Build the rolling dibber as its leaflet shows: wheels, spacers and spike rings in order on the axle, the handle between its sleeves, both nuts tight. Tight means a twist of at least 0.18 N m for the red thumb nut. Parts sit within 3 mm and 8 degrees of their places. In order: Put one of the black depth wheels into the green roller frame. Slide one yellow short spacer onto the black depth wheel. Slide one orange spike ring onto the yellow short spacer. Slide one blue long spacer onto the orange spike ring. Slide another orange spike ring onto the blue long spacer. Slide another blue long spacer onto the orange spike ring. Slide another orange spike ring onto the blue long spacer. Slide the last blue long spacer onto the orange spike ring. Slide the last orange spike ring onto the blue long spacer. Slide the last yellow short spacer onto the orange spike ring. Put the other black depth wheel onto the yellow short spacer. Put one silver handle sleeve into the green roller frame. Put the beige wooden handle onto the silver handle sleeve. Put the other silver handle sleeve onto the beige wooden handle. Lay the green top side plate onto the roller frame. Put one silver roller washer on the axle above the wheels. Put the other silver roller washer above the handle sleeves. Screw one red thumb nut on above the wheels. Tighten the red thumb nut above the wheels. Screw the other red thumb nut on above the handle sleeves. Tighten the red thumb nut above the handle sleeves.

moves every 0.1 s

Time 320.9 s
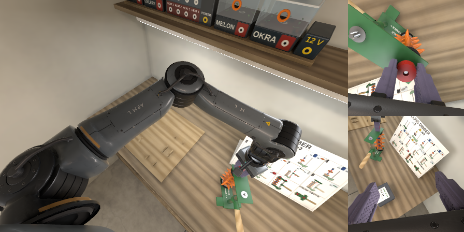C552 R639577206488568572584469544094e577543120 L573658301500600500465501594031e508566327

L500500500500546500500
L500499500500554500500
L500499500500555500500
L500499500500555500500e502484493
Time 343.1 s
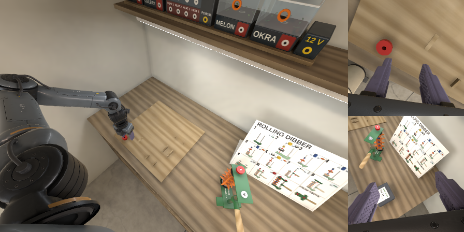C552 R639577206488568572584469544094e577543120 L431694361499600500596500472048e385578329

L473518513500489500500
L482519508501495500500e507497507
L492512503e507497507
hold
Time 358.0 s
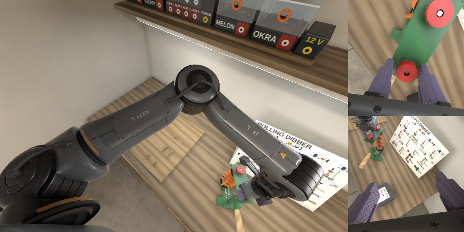C552 R639577206488568572584469544094e577543120 L571657279500600500595500531042e515562318

L500500500500446500500e500500500
L500500500500446500500e500500500
L500500500500446500500e500499500
L500500500500446500500e500500500
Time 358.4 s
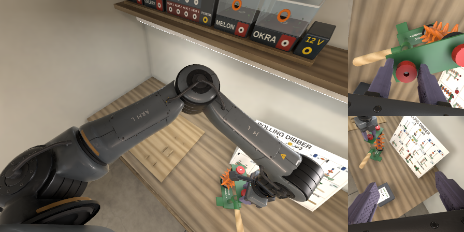C552 R639577206488568572584469544094e577543120 L571658279500600500541500591042e515562318

L500500500500446500500e500500500
L500500500500449500500e500500500
L501500500500469500500
L500500500499490500500
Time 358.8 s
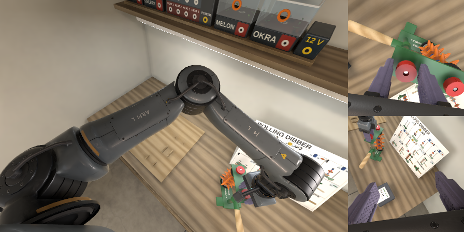C552 R639577206488568572584469544094e577543120 L572658279500600500484500599042e515562318

hold
L500500500500500500476
hold
hold
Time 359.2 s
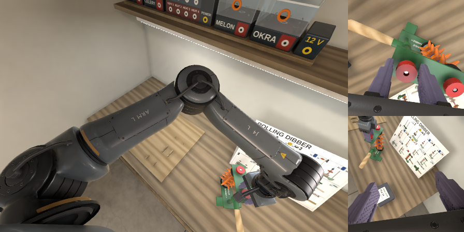C552 R639577206488568572584469544094e577543120 L571658279500600500483500599042e515562318

hold
hold
hold
hold
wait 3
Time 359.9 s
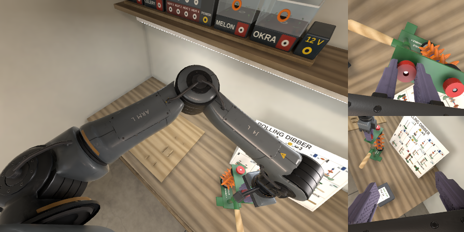C552 R639577206488568572584469544094e577543120 L571658279500600500483500599029e515562318

L500500500500523500500
L500500500500546500500e500486496
L500500500500554500500
L500500500500554500500
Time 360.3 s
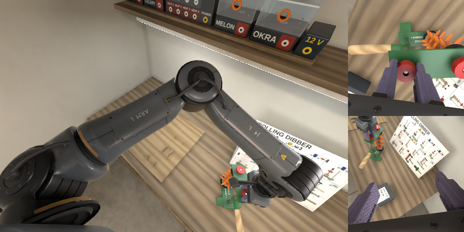C552 R639577206488568572584469544094e577543120 L571658279500600499538501593029e515558316

L500500500500554500500e501484492
L500500500500554500500
L500500500500554500500
L500500500500554500500e501484489
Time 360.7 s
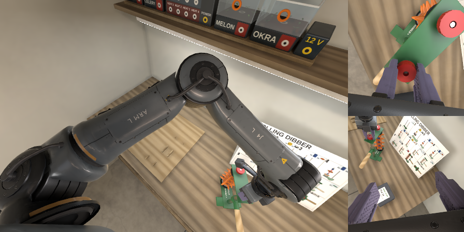C552 R639577206488568572584469544094e577543120 L571658280500600499594500535029e516552313

L499500500500554500500
L499500500500555500500
L499500500501555500500e501496496
L499500500500554500500e500501501
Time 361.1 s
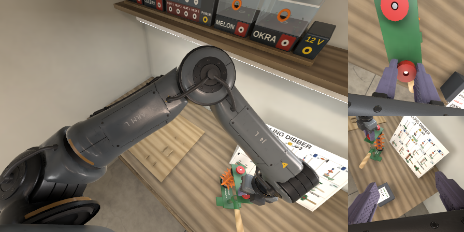C552 R639577206488569572584469544094e577543120 L571658280500600500589500453029e516547309

L499500500500554500500e500500501
L499500500500554500500e500499500
L499500500500554500500e500500500
L499500500500554500500e500500500
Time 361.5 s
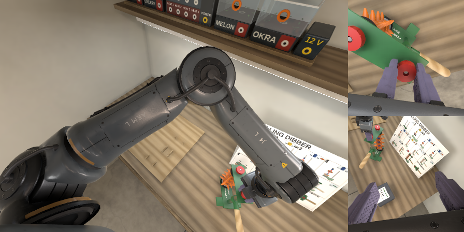C552 R639577206488568572584469544094e577543120 L572658280500600500525500403029e516547309

L499500500500554500500e500500500
L500500500500554500500e500500500
L500500500500554500500e500500500
L500500500500554500500e500499499
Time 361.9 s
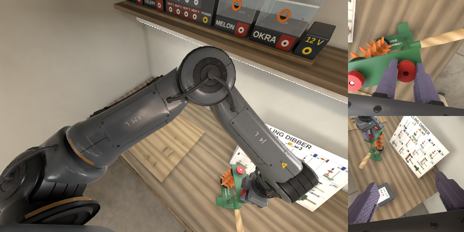C552 R639577206488568572584469544094e577543120 L572658280500600500446500416029e516547309

L500500500500554500500e500500500
L500500500500554500500e500503502
L500500500500554500500e500500500
L500500500500555500500e500498499
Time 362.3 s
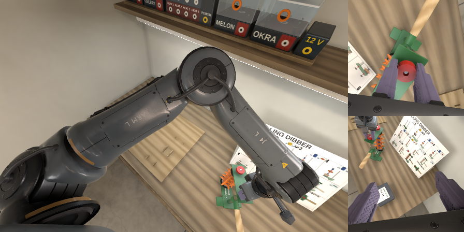C552 R639577206488568572584469544094e577543120 L572658279500600500404500473029e516547309

L500500501500555500500
L500500501500551500514
L500500501500531499513
L500500501500510499500
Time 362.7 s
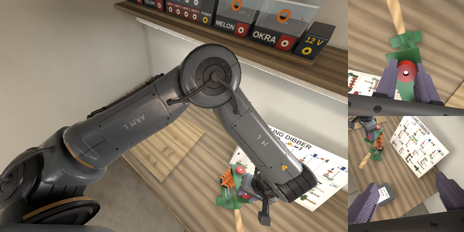C552 R639577206488569572584469544094e577543120 L572658279500600500412500547029e517543306

hold
hold
L500499499500500500500
hold
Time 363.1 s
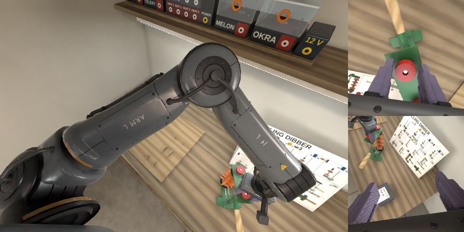C552 R639577206488568572584469544094e577543120 L572658279501600500414501551042e516543306

L500500500
hold
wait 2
L500500500500477500500
L500500500500454500500
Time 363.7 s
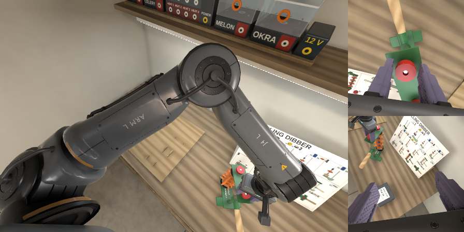C552 R639577206488568572584469544094e577543120 L572658279501600500407501538042e516544307

L500500500500446500500
L500500500500446500500
L500500500500446500500
L500501500500446500500
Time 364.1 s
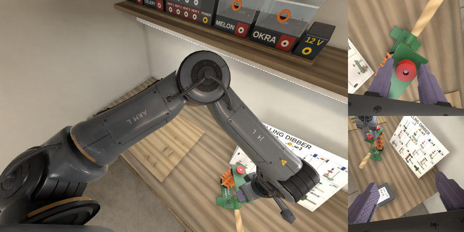C552 R639577206488568572584469544094e577543120 L572658280500600500409500458042e516551313

L500501500500446500500
L500500500500445500500
L500500499500446500500
L500500500500446500500e499512505
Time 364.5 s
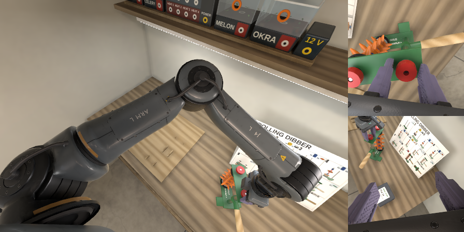C552 R639577206488568572584469544094e577543120 L572658280500600500471500404042e515559316

L500500500500446500500
L500500500500446500500e499509504
L500500500500446500500e500503501
L500500500500446500500e500499500
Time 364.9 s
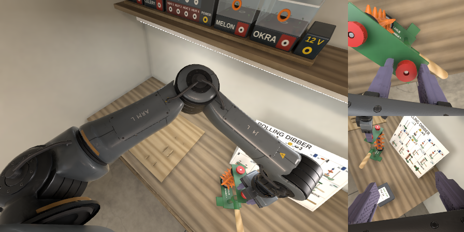C552 R639577206488568572584469544094e577543120 L571658280500600500551500414042e515562318

L500500500500446500500e500500500
L500500500500446500500e500500500
L500500500500446500500e500501500
L500500500500446500500e501502499
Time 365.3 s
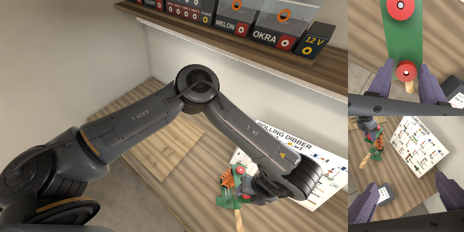C552 R639577206488568572584469544094e577543120 L571658280500600500598500479042e515562318

L500500500500445500500e501502499
L500500500500445500500e501497498
L500500500500446500500e500500500
L500500500499446500500e500500500
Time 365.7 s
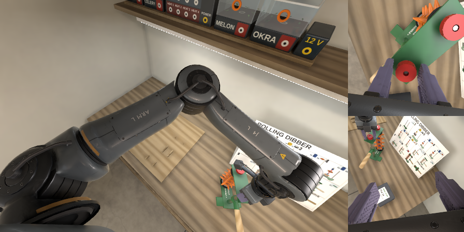C552 R639577206488568572584469544094e577543120 L571658279500600500581500559042e515562318

L500500500499446500500e500500500
L500500500500446500500e501499498
L500500500500446500500
L500500499500450500500e500504501
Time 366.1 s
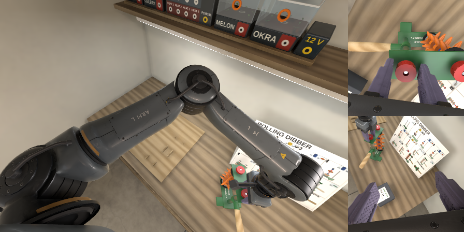C552 R639577206488568572584469544094e577543120 L571658279500600500511500599042e515563318

L500500500500469500500
L500500500500489500500
hold
L500500500500500500476
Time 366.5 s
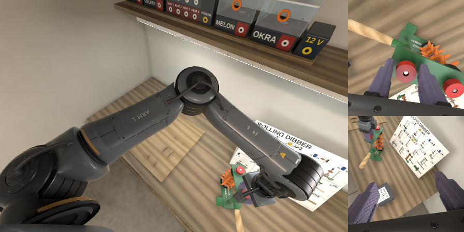C552 R639577206488568572584469544094e577543120 L571658279500600500483500598042e515564318

hold
hold
hold
hold
hold
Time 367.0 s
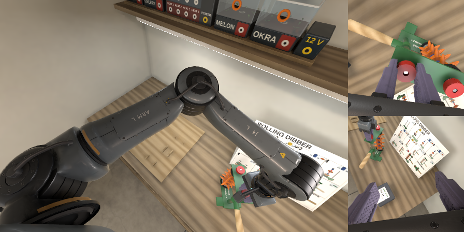C552 R639577206488568572584469544094e577543120 L571658279500600500483500599030e515563318

hold
hold
L500500500500523500500
L500500500500547500500e501487495
L500500500500554500500
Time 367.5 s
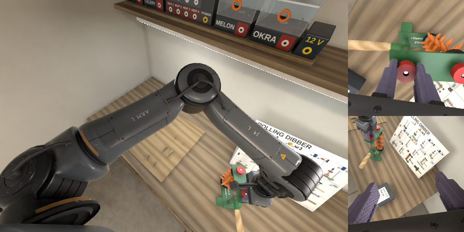C552 R639577206488568572584469544094e577543120 L571658279500600500528500596030e515561317

L500500499500554500500
L500500499500554500500e501485493
L500499499500554500500
L500499499500554500500e501482490
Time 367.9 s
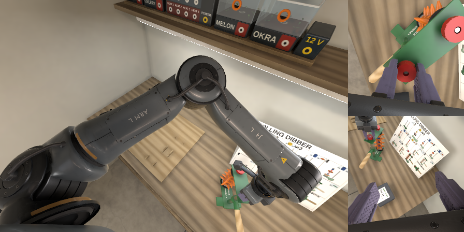C552 R639577206488568572584469544094e577543120 L571658279500600500590500545030e516555314

L500499499500555500500
L500500499500555500500
L500500499500554500500
L500499499500554500500
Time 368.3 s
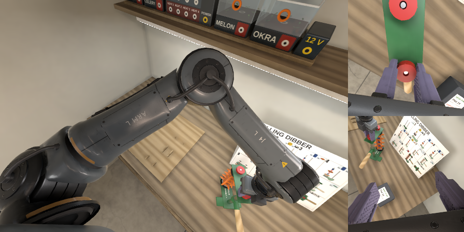C552 R639577206488568572584469544094e577543120 L571658280500600500593500463030e516548310

L500499499500554500500e500496497
L500499499500554500500e500499500
L500499500500554500500e500500500
L500499500500554500500e500501501
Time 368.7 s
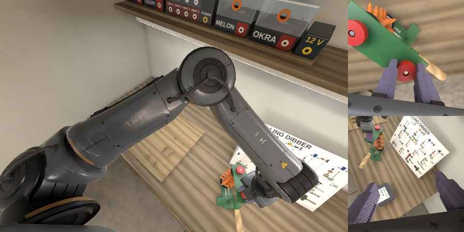C552 R639577206488568572584469544094e577543120 L572658280500600500536500407030e516547309

L500499500500554500500e500500500
L500499500500554500500e500499500
L500499500500555500500e500500500
L500499501500554500500e500499499
